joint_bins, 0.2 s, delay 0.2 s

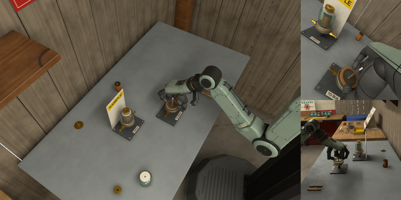R joints 22 -6 132 7 -90 -3, 482 -106 69, 2 7 -100, 97 -25 0, 30, tips 22 22 132, 21 90 133, 8 53 77, -13 51 70. Torso joints 681. Camera 414 503 974, 16 -55 -82, -96 -27 0

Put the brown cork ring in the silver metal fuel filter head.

125 127 128 123 129 128 34 128 128 128 128 128 128 128 128 128 128 128 128 128
